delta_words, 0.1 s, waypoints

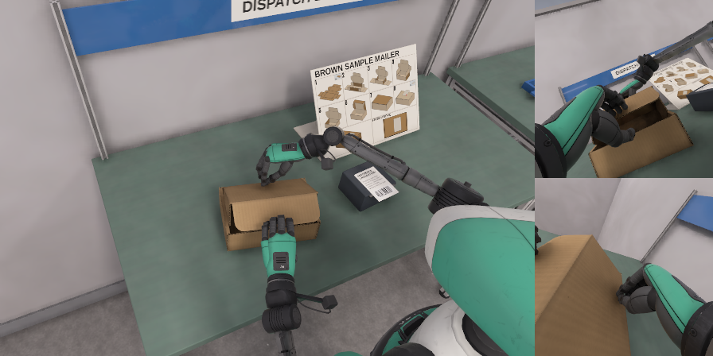R 53 837 739, -34 93 -16, -94 -34 7, 0, tips 14 45 123, 21 52 126, 4 49 124, -12 51 122, -28 53 109. L 103 824 564, 8 53 85, 11 84 -53, 40, tips 15 -20 124, 21 -74 125, 4 -74 125, -12 -75 122, -28 -77 109. Base. Camera 1834, 5 74 67, 100 -7 0

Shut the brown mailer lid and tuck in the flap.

R down 3t503517492i499486494m501496498r500500500l500500500 L left 1 down 5 away 1 tipaway 0 open 1i500500500m500499500r500500500l500499500 B500500500
